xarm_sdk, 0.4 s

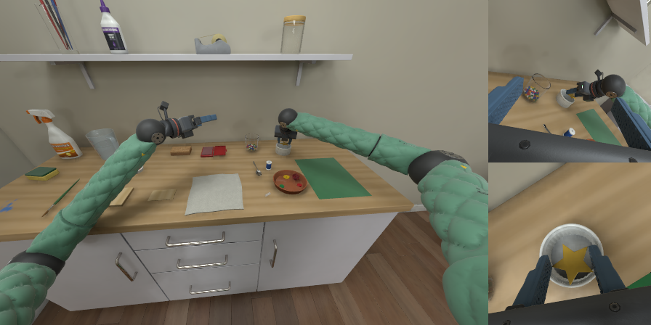R 964 -310 988, 52 -19 -83, -35 -94 0, 48. L 807 92 1177, 66 -75 -7, -65 -62 44, 110. Camera 152 -8 1408, 83 -7 -56, -9 -100 0
right.set_servo_cartesian([963.5, -309.7, 987.8, 180.0, -33.9, -20.2])
right.set_gripper_position(368)
left.set_servo_cartesian([807.3, 91.9, 1176.9, 99.3, -63.6, 33.3])
left.set_gripper_position(850)

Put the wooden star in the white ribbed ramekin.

right.set_servo_cartesian([973.7, -313.5, 963.7, 180.2, -21.1, -20.5])
right.set_gripper_position(310)
left.set_servo_cartesian([807.9, 91.6, 1176.5, 99.2, -63.6, 33.3])
